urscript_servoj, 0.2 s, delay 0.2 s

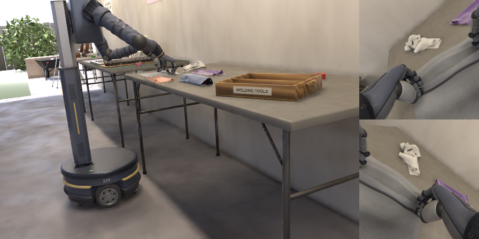R joints 45 35 -75 102 16 -67 73, 536 -104 814, 4 5 -100, 100 0 4, 0, tips 16 43 121, 21 58 125, 4 58 124, -12 55 122, -28 57 109. L joints 22 21 -43 101 5 -72 47, 536 97 814, 4 -6 -100, -100 0 -4, 0, tips 17 -43 121, 21 -58 124, 4 -58 124, -13 -56 122, -28 -57 110. Torso joints 736. Base. Camera -212 -2348 1086, 32 91 -25, 93 -35 -8
servoj([0.7831, 0.6069, -1.3015, 1.7727, 0.2808, -1.1767, 1.2708]) # right
rq_move(255) # right
set_thumb([0.016, 0.043, 0.121]) # right
set_index([0.021, 0.058, 0.125]) # right
set_middle([0.004, 0.058, 0.124]) # right
set_ring([-0.012, 0.055, 0.122]) # right
set_little([-0.028, 0.057, 0.109]) # right
servoj([0.3843, 0.3728, -0.7425, 1.7677, 0.0924, -1.2637, 0.8225]) # left
rq_move(254) # left
set_thumb([0.017, -0.043, 0.121]) # left
set_index([0.021, -0.058, 0.124]) # left
set_middle([0.004, -0.058, 0.124]) # left
set_ring([-0.013, -0.056, 0.122]) # left
set_little([-0.028, -0.057, 0.110]) # left
set_torso([0.736])
set_base([0.000, 0.000, 0.0000])

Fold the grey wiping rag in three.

servoj([0.7768, 0.6227, -1.2922, 1.8105, 0.2764, -1.1919, 1.2831]) # right
set_thumb([0.016, 0.051, 0.119]) # right
set_index([0.021, 0.051, 0.122]) # right
set_middle([0.004, 0.055, 0.123]) # right
set_ring([-0.012, 0.054, 0.122]) # right
set_little([-0.028, 0.056, 0.109]) # right
servoj([0.3750, 0.3886, -0.7343, 1.8033, 0.0980, -1.2791, 0.8217]) # left
set_thumb([0.017, -0.051, 0.119]) # left
set_index([0.021, -0.050, 0.122]) # left
set_middle([0.004, -0.056, 0.124]) # left
set_ring([-0.013, -0.055, 0.122]) # left
set_base([0.000, 0.000, -0.0001])
